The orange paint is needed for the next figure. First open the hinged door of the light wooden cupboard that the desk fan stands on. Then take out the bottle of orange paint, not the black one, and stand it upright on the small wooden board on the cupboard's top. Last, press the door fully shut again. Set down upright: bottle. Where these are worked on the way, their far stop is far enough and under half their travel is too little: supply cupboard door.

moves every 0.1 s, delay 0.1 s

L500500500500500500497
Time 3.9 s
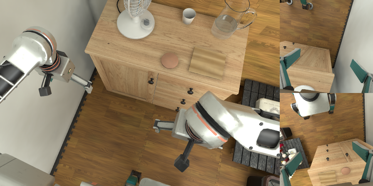C572 R533652267500600500405500530144e613592240 L436674318499600500405499530144e382632257

L504504502501500500500
L510511504502500499489
L521522508504500499500e503506509
L530532513505500498491
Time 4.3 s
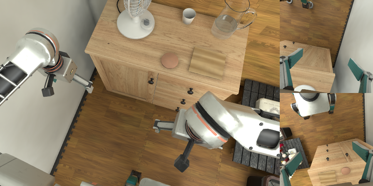C572 R533652267500600500405500530144e613592240 L438676319500600502405499530133e382632258

L538540516507500498500
L542544518508500497491
L544546518509500497500
L545546519509500496492
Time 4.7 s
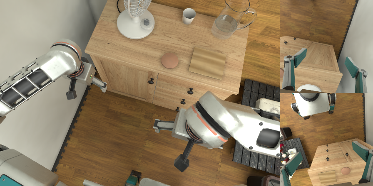C572 R533652267500600500405500530144e613592240 L452690324501600509405499530116e385633263

L545547519509500496500
L545547519510500496491
L545546518510500496500
L545546518510500496491
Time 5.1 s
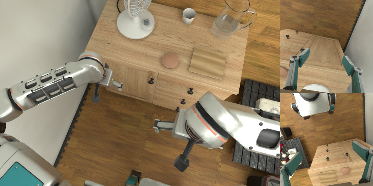C572 R533652267500600500405500530144e613592240 L468707331505598519405499530100e392635272

L545547518509500496500
L545547518509500496491
L545547518509500496500e534516528
L545546519509500496492
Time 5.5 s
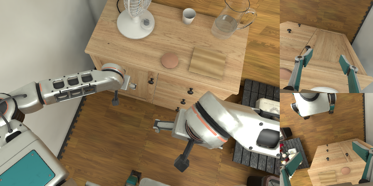C572 R533652267500600500405500530144e613592240 L484724338508595529404499529083e402640283

L545546518509501497500
L544547518509501497493
L543548519509500497500
L540547520509500497497
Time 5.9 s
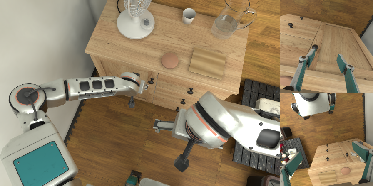C572 R533652267500600500405500530144e613592240 L500740344511592538405499530069e416647293

L534546521507500497500
L526546521505500497500e533530509
L517540520504500498500
L510531516
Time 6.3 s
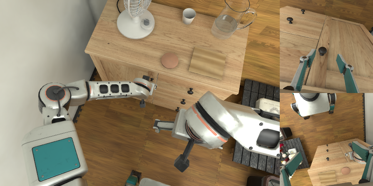C572 R533652267500600500405500530144e613592240 L511757351514589544405500530066e430659298

L505519510
hold
hold
L500500501
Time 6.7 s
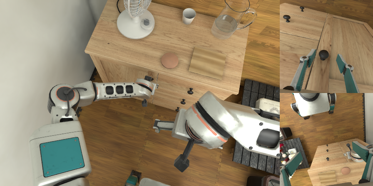C572 R533652267500600500405500530144e613592240 L513763355514588546405500530066e435664299

hold
L499501501500500500494
L502504502
L504510505500500500490
L507514507
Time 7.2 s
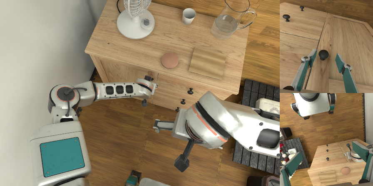C572 R533652267500600500405500530144e613592240 L514764355515587546405500530057e436664299

L507514508
L506509506
hold
L501502501
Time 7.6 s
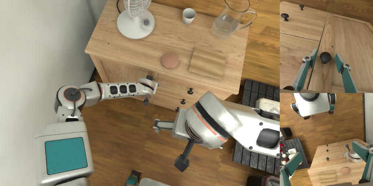C572 R533652267500600500405500530144e613592240 L516769358514588546405500530056e440668299

L500501500500500500460
L500501500500500500460
L500500500500500500460
L500500500500500500464
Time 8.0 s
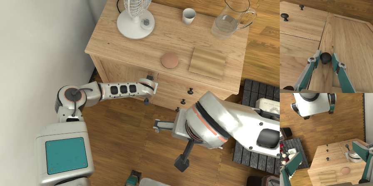C572 R533652267500600500405500530144e613592240 L516769358515588546405500530033e440668299

hold
L498499499
L498499498500501500500
L495499492500503500500
L492499485499505501500
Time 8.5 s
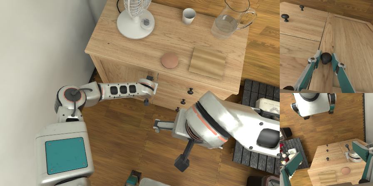C572 R533652267500600500405500530144e613592240 L516769357515588546405500531033e440668299

L486499474498509501500e477492495
L480499463497513501500e468490492
L472499453497516502500e458488488
L465499447496519502500e452487484
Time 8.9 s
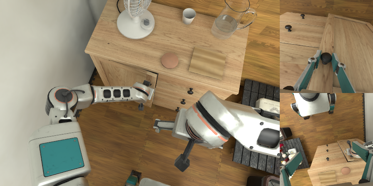C572 R533652267500600500405500530144e613592240 L512769348520588542409500542033e433666297

L459499446496520503500e450486480
L456499448496520503500e451485477
L452499451496520504500
L449499454496520504500e451488468
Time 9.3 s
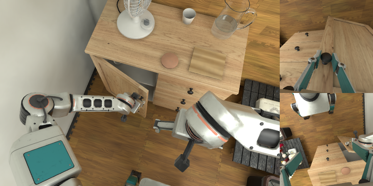C572 R533652267500600500405500530144e613592240 L498769328527591532423501564033e415662290

L446499458497520504500e451490463
L444500461497520504500e450493457
L441500465498520505500e453494454
L439500469498520505500e457495451
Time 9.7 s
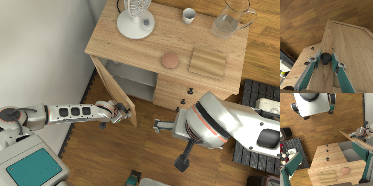C572 R533652267500600500405500530144e613592240 L479769313531593520442501582033e397658278

L437500473499520505500e462493451
L435500477499520505500
L433500482500520505500
L432500486500520506500
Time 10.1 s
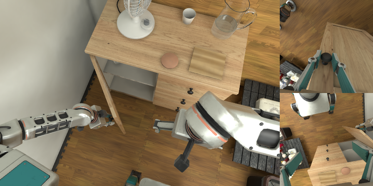C572 R533652267500600500405500530144e613592240 L456769303531595510466501594033e383656260

L431500491500520506500
L431500495500520506500
L431500500501520506500
L431500504502520506500
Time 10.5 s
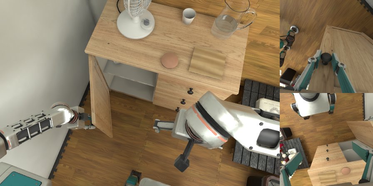C572 R533652267500600500405500530144e613592240 L432769299527596501492502600033e376653247

L432500508502520505500
L433500512502520505500
L439500515502518505500
L447500515502516505500
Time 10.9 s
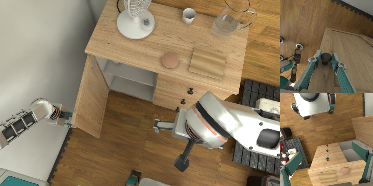C572 R533652267500600500405500530144e613592240 L408769302522598495518501598033e374652242

L460500513502512504500
L472500510501508503500
L483500506501505502500
hold
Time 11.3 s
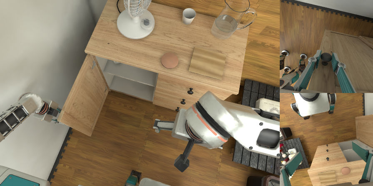C572 R533652267500600500405500530144e613592240 L395769306517598494532500595033e374652244

hold
L499500500
hold
L499500500500499500521
hold
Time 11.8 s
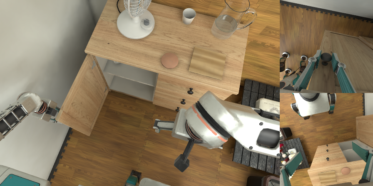C572 R533652267500600500405500530144e613592240 L394769307517598494534500594033e375652244

hold
hold
hold
L500493501
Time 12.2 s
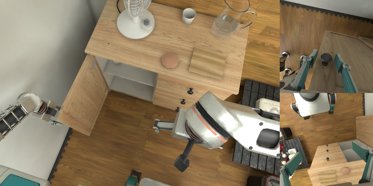C572 R533652267500600500405500530144e613592240 L393769306517598494533500594054e374652244

L500484501500499500500
L499468502500497500500
L499454502500495500503
L499442504500495499503
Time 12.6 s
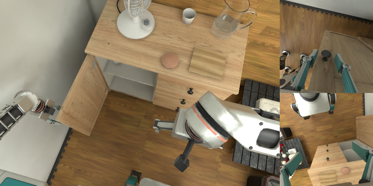C572 R533652267500600500405500530144e613592240 L393762307517598494531500595054e373651241

L499436504500494499504
L503435504499492497500
L511436504499489495504e496497482
L526448503499485491500e497500485
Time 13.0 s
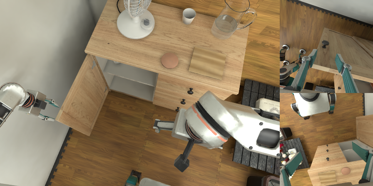C572 R533652267500600500405500530144e613592240 L393739308519598497522499598061e371648232

L543464502500481486504
L557482500500478482500
L563494499501477480504
L564502502502476480500
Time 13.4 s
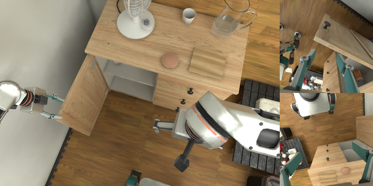C572 R533652267500600500405500530144e613592240 L409727309534594504498497600069e370648226

L563506506503475481503e499505490
L560510512504474482500
L557514519506473484500
L549517524506474487500
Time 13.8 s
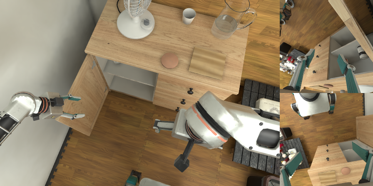C572 R533652267500600500405500530144e613592240 L431729311550584520467497594073e369649223

L541519527507476490500
L534519528507478492504
L527517525506481494500
L522514521505485495500
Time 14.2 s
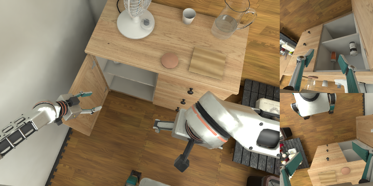C572 R533652267500600500405500530144e613592240 L445736321550576541441496580077e370649229

L518512518504488496500
L516512517504489497500
L516513516504489498500
L515512517504489498503
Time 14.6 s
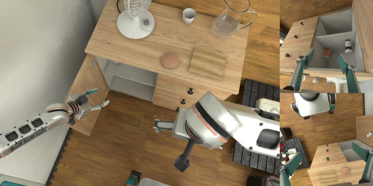C572 R533652267500600500405500530144e613592240 L451741328546572552429495570077e372651238

L515511518503489497500
L514511519503488497500
L515512519504488497500
L516512519504487497500e515515528
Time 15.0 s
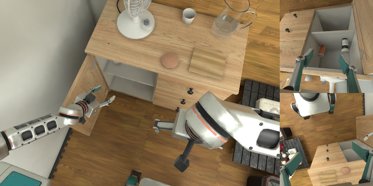C572 R533652267500600500405500530144e613592240 L457745334541568561420495559080e376653248

L521516525505484497500e521523535
L528523534506478496504
L534527541508474494500
L536528543509472494500
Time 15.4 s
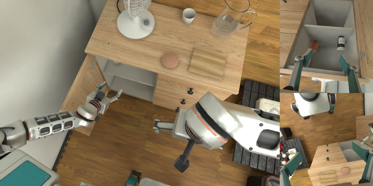C572 R533652267500600500405500530144e613592240 L465752344529562572409496541084e383660261

L531524537508475495500
L525519528506480496500e546538530
L515513518504487498500
L507507509502493499500
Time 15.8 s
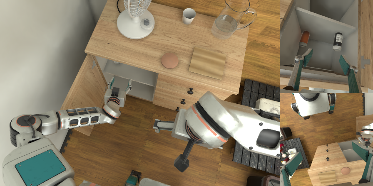C572 R533652267500600500405500530144e613592240 L476760356511554583401500513084e401677276

hold
L500500500
hold
hold
R500503501 L500505499e498508496
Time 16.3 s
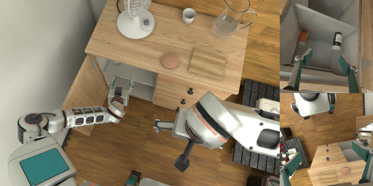C572 R533652267500600500405500530144e613592240 L477761358508553584400500510084e405680278

R500510502499500500500e502511507 L499513498499500500500e494526488
R501520502498500500500e504521513 L498525496498500501500e491544482
R501528503498500501500e506530519 L498533496498500501500e490556479
R501533503498500501500e507534521 L499537497e492560479
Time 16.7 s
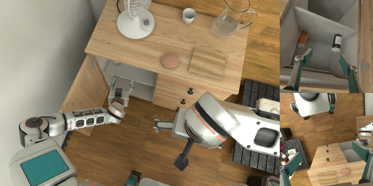C572 R533656268500600499405500530144e613595242 L477765357508555583400500509084e404687275

R500533501e506535522 L499535498500500500500e494558480
R500531501499500500500e505534521 L499530498e496551484
R501533503497500501500e505537523 L499526499e496545486
R502539507494500502500e507543526 L500523500e498543488
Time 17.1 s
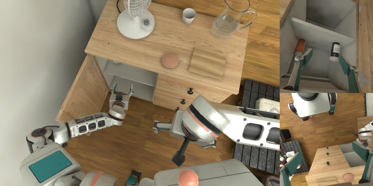C572 R533668268499600497405500530144e616608250 L476779356507556582400499509084e401708268

R503545509492500503500e508550529 L501523500e498542488
R503551510490500503500e509556531 L501523501e500543487
R503551509489500503500e509557530 L501521502e501544485
R502550508489500503500e508558529 L501519503e503546482
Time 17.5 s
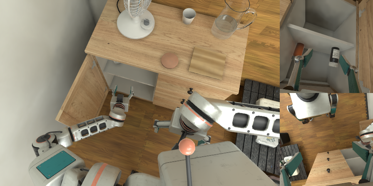C572 R534684271496599488405500530144e619625260 L476787355507556582400500509084e401723264

R502549507490500503500e508558527 L501518503502500500500e506549477
R501543505492500503500e507552523 L501513504503500499500e509550474
R501530502494500502500e505539517 L502506505e512547472
Re502521509 L501498506503500500500e514536474
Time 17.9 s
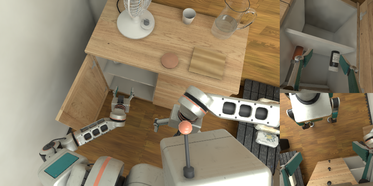C572 R535701274492597475405500530144e622646270 L476794356508555583400500510084e402740256

R500504500 Le511521483
hold
hold
hold
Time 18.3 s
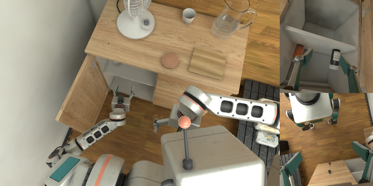C572 R535704274491596473405500530144e622651272 L477793358508553584400500510084e406749250

hold
L506501505501502499500
L514501513502505499495
L525501525504508499500
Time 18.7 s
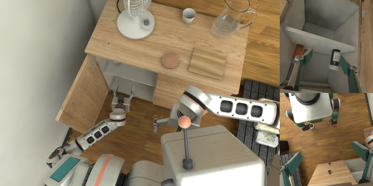C572 R535705274491596473405500530144e622651272 L477793358508553584401500510084e406749250

L533501533505511498490
L540501540506513498500e517502533
L542500543507515498487
L543500545507515498500
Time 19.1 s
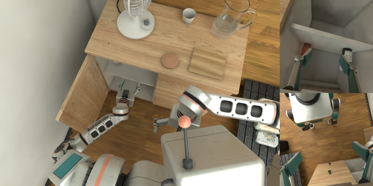C572 R535705274491596473405500530144e622651272 L488794369519548586402501522084e412751258

L542501545506514498497
L541501547505511498500
L540503549504509498500
L537504550502507499500e539494543
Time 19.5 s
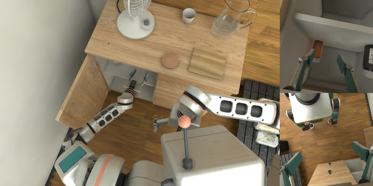C572 R535705274491596473405500530144e622651272 L503794385534540585407500537069e422752271

L535505551502505499500e542490544
L531505550501503500500e544489541
L528506546
L522505537
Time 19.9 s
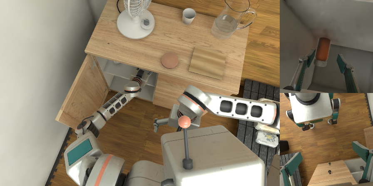C572 R535705274491596473405500530144e622651272 L516795404541537584410500544069e437750286

L516503527
L508501515
L503501507
hold
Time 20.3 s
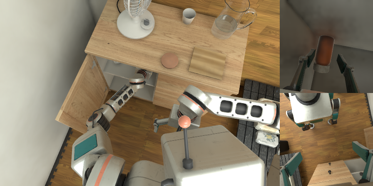C572 R535705274491596473405500530144e622651272 L523797414541537583410500544069e449747294

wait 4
L499501500
hold
hold
hold
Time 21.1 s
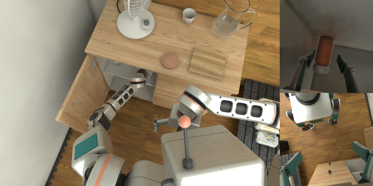C572 R535705274491596473405500530144e622651272 L523797415541538583410500544069e449747295

L503501505500502500500
L506501510500504500500
L509501516500506500500
L510501517500506500500
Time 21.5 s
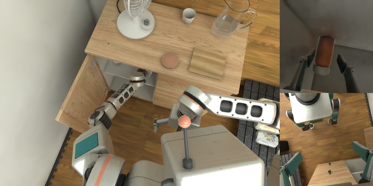C572 R535705274491596473405500530144e622651272 L524797417543537582412500547069e451746296

L509500518
L509500518
L509500517
L508501515
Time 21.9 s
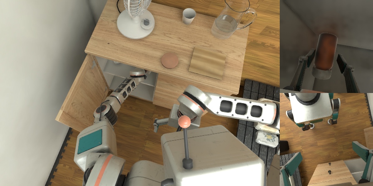C572 R535705274491596473405500530144e622651272 L527797424547537580414500551069e458740302

L506501512
L505501509
hold
hold
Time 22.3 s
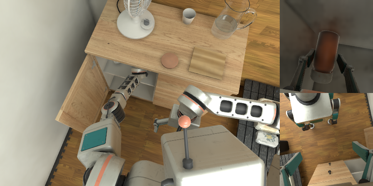C572 R535705274491596473405500530144e622651272 L530798428547537580414500551069e468736306

hold
L501500500500500500466
hold
hold
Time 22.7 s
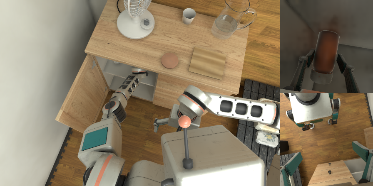C572 R535705274491596473405500530144e622651272 L530798428547537580414500551064e469736306

hold
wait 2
L496492496
L491486488
L484484474500499500500
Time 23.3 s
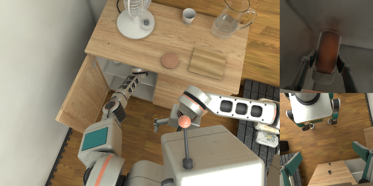C572 R535705274491596473405500530144e622651272 L530798428547538580414500550059e468736306

L479488461
L473493451500499499500
L470494447
L468493444501499499500e441515458
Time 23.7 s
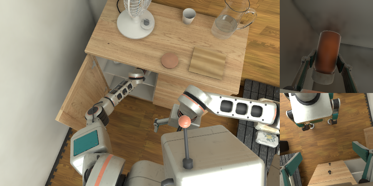C572 R535705274491596473405500530144e623651272 L523794416545539580413500549059e445741299

L467493443e446511457
L467495443501499500500e450508455
L467496443501499499500e454505454
L467496443501498499500e457502453
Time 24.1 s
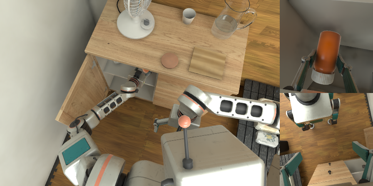C572 R535705274491596473405500530144e622651272 L511792395544539581412500548059e425745283

L467495443
L468493443
L468491443501499500500
L474481445501501500500e461480461
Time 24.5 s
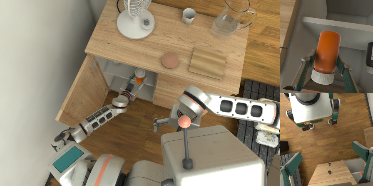C572 R535705274491596473405500530144e622651272 L499790374543538582411500546059e409745267

L481469449501503500500e460468472
L493455460501507500500
L504445471501510500500
L513439483501511500500
